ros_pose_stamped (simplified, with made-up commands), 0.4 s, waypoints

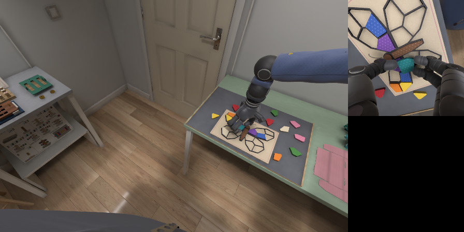R 745 -67 44, 4 -3 -100, -75 65 -4, 35, tips 0 -31 159, 15 26 160, -15 26 160. Camera 129 29 717, 60 29 -75, 43 -90 0
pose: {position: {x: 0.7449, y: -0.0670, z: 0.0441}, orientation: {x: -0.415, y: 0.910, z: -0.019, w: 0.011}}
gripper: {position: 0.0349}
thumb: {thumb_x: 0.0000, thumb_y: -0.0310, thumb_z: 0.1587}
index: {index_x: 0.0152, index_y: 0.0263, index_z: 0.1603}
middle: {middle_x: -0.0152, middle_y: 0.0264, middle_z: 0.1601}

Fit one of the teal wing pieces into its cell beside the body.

pose: {position: {x: 0.7288, y: -0.0658, z: 0.0401}, orientation: {x: -0.476, y: 0.879, z: -0.019, w: 0.008}}
gripper: {position: 0.0200}
thumb: {thumb_x: 0.0000, thumb_y: -0.0277, thumb_z: 0.1576}
index: {index_x: 0.0152, index_y: 0.0228, index_z: 0.1594}
middle: {middle_x: -0.0152, middle_y: 0.0236, middle_z: 0.1596}
